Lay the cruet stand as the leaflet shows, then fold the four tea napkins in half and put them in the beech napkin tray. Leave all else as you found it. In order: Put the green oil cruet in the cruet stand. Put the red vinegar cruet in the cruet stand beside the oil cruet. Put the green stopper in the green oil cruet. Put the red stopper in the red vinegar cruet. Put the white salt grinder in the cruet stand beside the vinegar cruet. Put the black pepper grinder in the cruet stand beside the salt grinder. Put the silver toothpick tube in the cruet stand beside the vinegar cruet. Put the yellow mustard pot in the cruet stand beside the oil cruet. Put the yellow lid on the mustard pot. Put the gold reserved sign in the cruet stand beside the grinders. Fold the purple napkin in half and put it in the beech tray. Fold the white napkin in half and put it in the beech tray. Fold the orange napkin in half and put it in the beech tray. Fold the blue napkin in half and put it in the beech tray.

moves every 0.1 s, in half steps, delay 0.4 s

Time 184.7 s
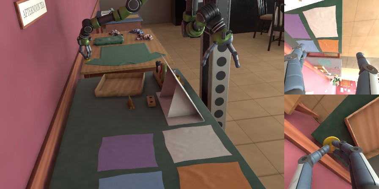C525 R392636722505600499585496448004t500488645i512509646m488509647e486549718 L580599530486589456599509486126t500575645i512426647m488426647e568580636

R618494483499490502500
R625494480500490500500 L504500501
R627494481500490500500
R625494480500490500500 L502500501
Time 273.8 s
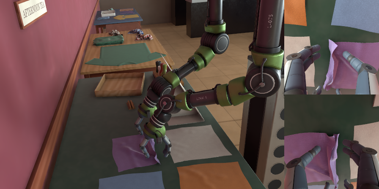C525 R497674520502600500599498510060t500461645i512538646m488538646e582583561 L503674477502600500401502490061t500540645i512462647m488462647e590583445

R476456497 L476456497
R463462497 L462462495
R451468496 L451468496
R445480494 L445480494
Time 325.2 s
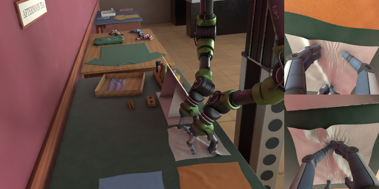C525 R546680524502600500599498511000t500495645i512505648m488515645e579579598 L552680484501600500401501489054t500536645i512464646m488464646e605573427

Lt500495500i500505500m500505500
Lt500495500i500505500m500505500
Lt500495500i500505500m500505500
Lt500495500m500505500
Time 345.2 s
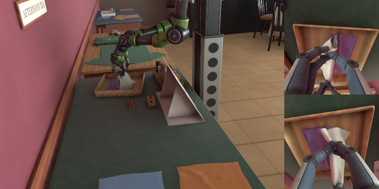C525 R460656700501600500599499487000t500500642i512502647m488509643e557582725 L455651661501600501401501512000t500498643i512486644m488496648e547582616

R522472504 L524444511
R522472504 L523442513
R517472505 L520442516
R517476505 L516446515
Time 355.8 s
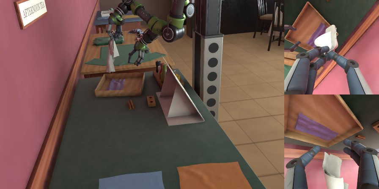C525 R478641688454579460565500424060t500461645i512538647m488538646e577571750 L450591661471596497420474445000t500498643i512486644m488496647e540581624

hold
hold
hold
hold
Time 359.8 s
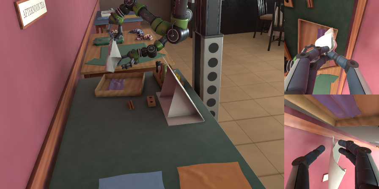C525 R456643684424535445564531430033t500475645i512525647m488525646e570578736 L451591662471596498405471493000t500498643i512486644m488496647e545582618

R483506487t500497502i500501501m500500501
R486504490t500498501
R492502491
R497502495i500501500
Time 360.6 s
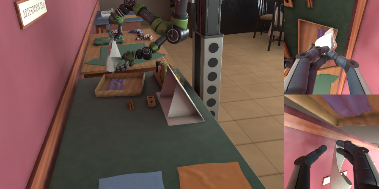C525 R448645680424535446564531430025t500479645i512521647m488521647e563580732 L450591662471596498405471493000t500498643i512486644m488496647e545582618

R493502496501500498500
R490502493
R486502492
R483502493
R483502495
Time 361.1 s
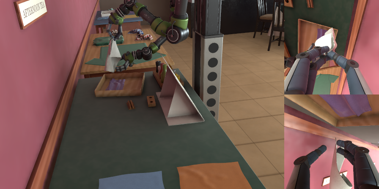C525 R448646680424535446564531430026t500478645i512521647m488521647e563580732 L451591662471596498405471493000t500498643i512486644m488496647e545582618

R482502497
R480500496
R480500496
R484500497
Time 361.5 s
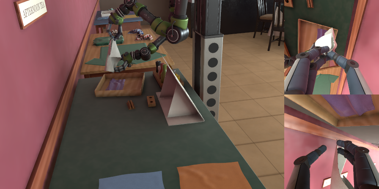C525 R445646679424536446565531430026t500478645i512521647m488521647e561581730 L450591662471596498405471493000t500498643i512486644m488496647e545582618

R490500497
hold
hold
hold
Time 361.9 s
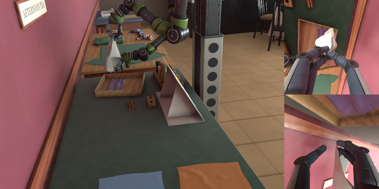C525 R442647678424536446565531430026t500478645i512521647m488521647e558581728 L450591662471596498405471493000t500498643i512486644m488496647e545582618

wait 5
R503496497
R506494493
R507494490
R508494488
hold
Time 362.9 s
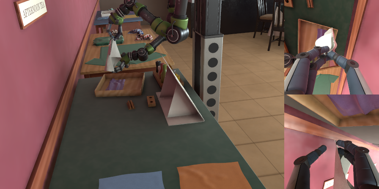C525 R441647678424536446565531430026t500478645i512521647m488521647e557582728 L451591662471596498405471493000t500498643i512486644m488496647e545582618

hold
hold
Rt500504500i500496500m500495500
Rt500505500i500495500m500494500
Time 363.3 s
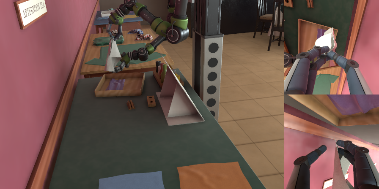C525 R441646677424536446565531430026t500478645i512521647m488521647e557582728 L451591662471596498405471493000t500498643i512486644m488496647e545582618

Rt500505500i500495500
Rt500505500i500495500m500494500
Rt500505500i500495500m500494500
Rt500505500i500495500m500494500
Rt500505500i500495500m500494500
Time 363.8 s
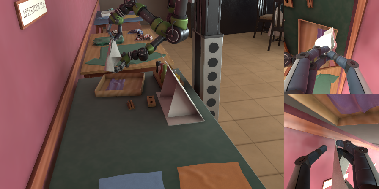C525 R442646676424536446565531430018t500482645i512518647m488517647e557581729 L451591662471596498405471493000t500498643i512486644m488496647e545582618

Rt500505500i500495500m500494500
Rt500505500i500495500m500494500
Rt500505500i500495500m500494500
Rt500505500i500494500m500494500
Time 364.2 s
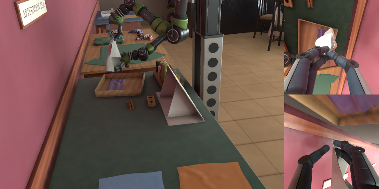C525 R442646676424536446565531430007t500488645i512512647m488511647e557581729 L451591662471596498405471493000t500498643i512486644m488496647e545582618

Rt500506500i500494500m500495499
Ri500494499
Rt500509496i500494497m500490496
Rt500517491i500487494m500485493
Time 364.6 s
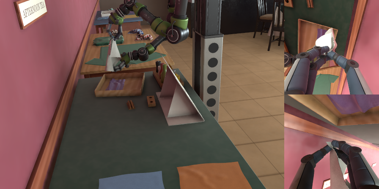C525 R442646676424536446565531430000t500492646i512507647m488505647e557581729 L451591662471596498405471493000t500498643i512486644m488496647e545582618

Rt500522487i500483491m500480490
hold
hold
hold
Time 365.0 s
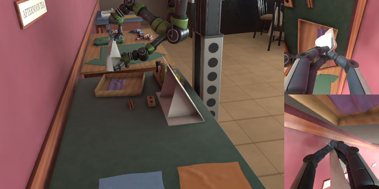C525 R442646676424536446565531430000t500494647i512504647m488504648e557581729 L451591662471596498405471493000t500498643i512486644m488496647e545582618

hold
hold
hold
hold
hold
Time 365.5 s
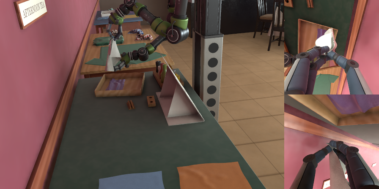C525 R442646676424536446565531430000t500495646i512503647m488503648e557581729 L451591662471596498405471493000t500498643i512486644m488496647e545582618

hold
hold
hold
R503496503502500499500 L502500499
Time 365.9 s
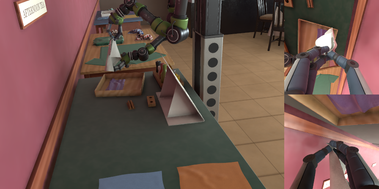C525 R442646676424536446565531430000t500495646i512503647m488503648e557581729 L451591662471596498405471493000t500498643i512486644m488496647e545582618

R504492507503502497500 L503502497
R504488516506502493500 L502504494
R504484522507504492500 L502506494500498500500
R507480527510504488500 L502508492501498498500
R506476529510504486500 L502510492
R506472531511504484500 L503510490501498498500
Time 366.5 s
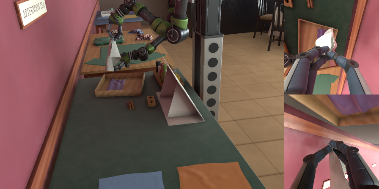C525 R442645677424537446565531430000t500495646i512503647m488503648e558581729 L450591662471596498405471493000t500498643i512486644m488496647e545582618

R506472531513504485500 L501510490
R504470528512504487500 L501512490501498498500
R505472526512504487500 L501512490
R505470526512504487500 L503514490501498498500
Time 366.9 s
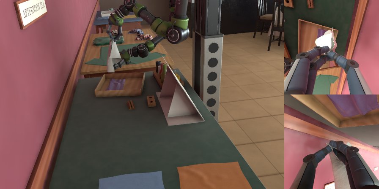C525 R442642681426545450565530431000t500496646i512503647m488503648e563580731 L451593661472596497404471493000t500498643i512486644m488496647e546582618

R505470524513504485500 L503514490
R505468524513504485500 L503514490501496498500
R506468523513502485500 L503514490
R504468520513502485500 L503514490501496498500
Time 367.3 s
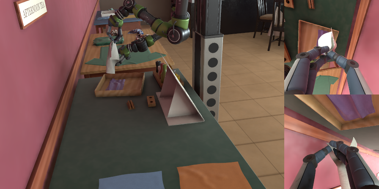C525 R443638686429554455566529431000t500496646i512503647m488503648e567579731 L450595659473596497404472492000t500498643i512486644m488496647e547582617

R505468518513500485500 L503516490
R505466518513500485500 L503516490501496498500
R505464518513500483500 L503516488501496496500
R505464518515498484500 L503516488501496496500
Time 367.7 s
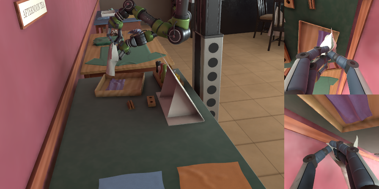C525 R443634690433563460567529432000t500496646i512503647m488503648e569579731 L450598658474596497404473490000t500498643i512486644m488496647e547582616

R506462516515498484500 L503516488501496496500
R506462516515496486500 L503518488501496496500
R506460516515496486500 L503518488501496496500
R504460516515496486500 L503520488501496496500
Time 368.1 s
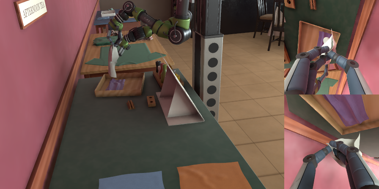C525 R444629693439571465570527434000t500496646i512503646m488503648e570579731 L450600656475597497404475488000t500498643i512486644m488496647e548582616

R504458514515496486500 L503520488501494498500
R503458511513496485500 L503520488501494498500
R503458509513494485500 L503520488501494496500
R504458507514494487500 L503520490
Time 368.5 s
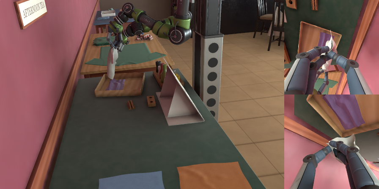C525 R445623696446578470573527437000t500496646i512503646m488503648e569579730 L451603655478597497404477486000t500498643i512486644m488496647e549583615

R505460506514494487500 L502522492503496497500
R503458503514494487500 L503522497503496497500
R504460501514494487500 L502522499501496496500
R504460499514492489500 L502522499501496496500
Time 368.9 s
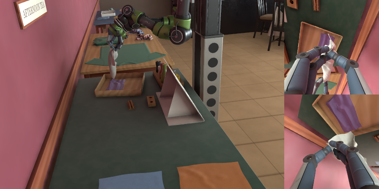C525 R445617698452584474576525440000t500496646i512503646m488503648e567579729 L451606653479598497404479483000t500498643i512486644m488496647e549583615

R505460497513492491500 L502522499501496498500
R505460497511492491500 L502522499501496498500
R506458495511492491500 L502522501501496498500
R504458493511492491500 L502522501501496498500
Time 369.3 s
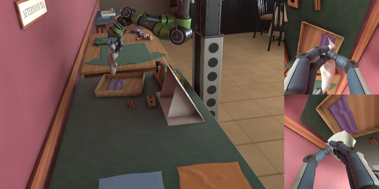C525 R445611699459589480580524446000t500496646i512502646m488503648e562581727 L451611652481598498404481480000t500498643i512486644m488496647e549583614

R505458491511492491500 L501522502501496498500
R503460490511492491500 L501524502501496498500
R505460489511492491500 L501526502501496498500
R504458487512492493500 L501526502501496498500
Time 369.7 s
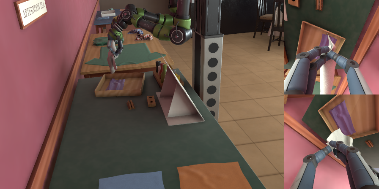C525 R446605699464592484583524450000t500496646i512502646m488504648e559581726 L451614652483598498404483478000t500498643i512486644m488496647e549583614

R506458487512492493500 L503524503
R505460485511492493500 L503524505501498498500
R505464485509494492500 L503520505501498498500
R504470487508494494500 L501518504501498498500
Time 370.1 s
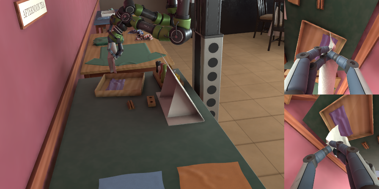C525 R446598697470595489587522456000t500496646i512502646m488504648e552582724 L451618653484599498404484476000t500498643i512486644m488496647e549583615

R503478488506496495500 L501512502502498499500
L501508502
R503492497502498499500 L502504501
hold
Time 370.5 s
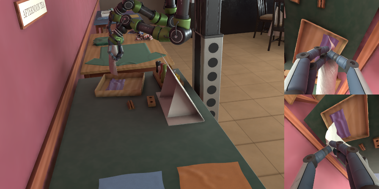C525 R447593695473596493589522460000t500496646i512502646m488504648e548583723 L451622653485599498404485475000t500498643i512486644m488496647e549583615

hold
hold
hold
hold
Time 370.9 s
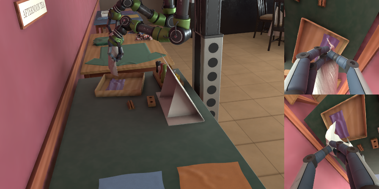C525 R447590694475597495590521463000t500496646i512502646m488504648e545583722 L451624654486599499405486474000t500498643i512486644m488496647e549583615

hold
hold
hold
hold
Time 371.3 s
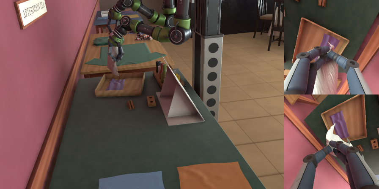C525 R447590694475597495591521463000t500496646i512502646m488504648e545583721 L451624654486599499405486474000t500498643i512486644m488496647e549583615

hold
hold
hold
hold
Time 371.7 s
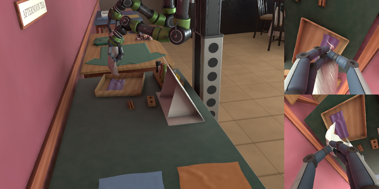C525 R447590694475597495591521463000t500496646i512502646m488504648e545583721 L451624654486599499405486474000t500498643i512486644m488496647e549583615

hold
hold
Lt500494496i500501499m500511494
Lt500511501i500494501m500495498
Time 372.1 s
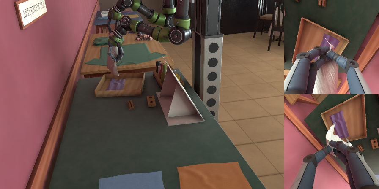C525 R447590694475597495591521463000t500496646i512502646m488504648e545583721 L451624654486599499405486474000t500498643i512486644m488496647e549583615

Lt500527503i500486502m500479500
Lt500531503i500484503m500474500
Lt500524502i500488502
hold
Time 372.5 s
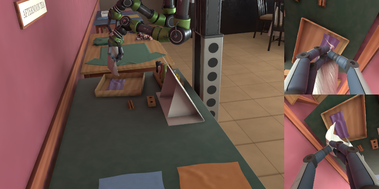C525 R447590694475597495591521463000t500496646i512502646m488504648e545583721 L451624654486599499405486474000t500498643i512486644m488496647e549583615

hold
hold
L502496499
L503492497
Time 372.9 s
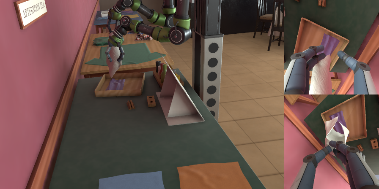C525 R447590694475597495591521463000t500496646i512502646m488504648e545583721 L451624654486599499405486474040t500529646i512471647m488472647e549583615

L504494493504498499500
L509500490511496499500
L514506487517492499500
L517510484523490500500
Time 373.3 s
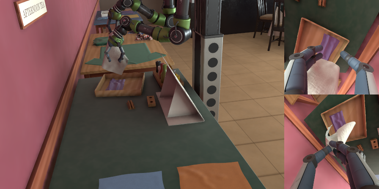C525 R447590694475597495591521463000t500496646i512502646m488504648e545583721 L451624654486599499405486474044t500531646i512470647m488470647e549583615

L518512482525490501500
L520514481527490500500
L520514481527490500500
L520514483527490500500
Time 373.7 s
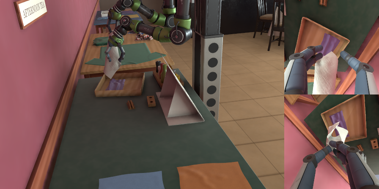C525 R447590694476597495591521463000t500496646i512502646m488504648e545583721 L452624653487599504405488471044t500531646i512470647m488470647e551583613

L518514482527490500500
L517512484525490501500
L515510486521492500500
L514510489516492501500
